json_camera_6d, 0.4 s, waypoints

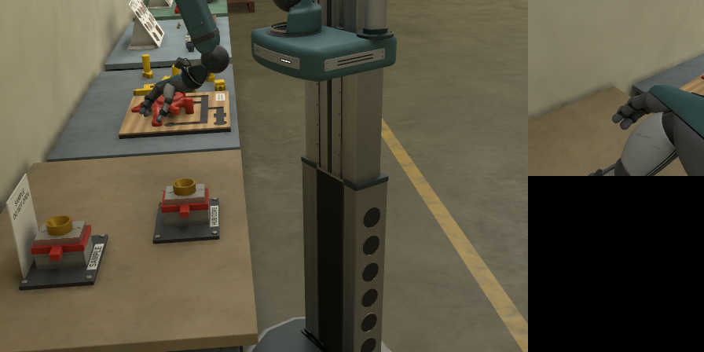R -309 -170 1801, -49 87 -5, -60 -30 74, 72, tips 15 3 124, 21 90 126, 4 91 125. Base. Camera 831, -4 -91 -41
{"arm": {"position": [-0.309, -0.170, 1.801], "rotation": [-0.632, -0.390, -0.670, -0.602, -0.298, 0.741], "gripper": 0.072, "thumb": [0.015, 0.003, 0.124], "index": [0.021, 0.090, 0.126], "middle": [0.004, 0.091, 0.125]}, "base": [0.000, 0.000, 0.000]}

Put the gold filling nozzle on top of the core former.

{"done": true}
